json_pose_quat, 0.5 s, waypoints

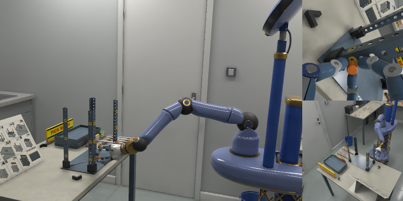R 786 290 90, 91 2 -42, 24 -86 46, 19, tips 0 -17 147, 16 9 147, -15 9 146. Base. Camera 7 1725 738, 32 -93 -20, -94 -33 3
{"arm": {"position": [0.786, 0.290, 0.090], "rotation": [0.133, 0.811, 0.231, 0.520], "gripper": 0.019, "thumb": [0.000, -0.017, 0.147], "index": [0.016, 0.009, 0.147], "middle": [-0.015, 0.009, 0.146]}, "base": [0.000, 0.000, 0.000]}

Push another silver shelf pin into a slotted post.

{"arm": {"gripper": 0.000, "thumb": [0.000, -0.003, 0.140], "index": [-0.003, -0.002, 0.137], "middle": [0.002, -0.001, 0.137]}}
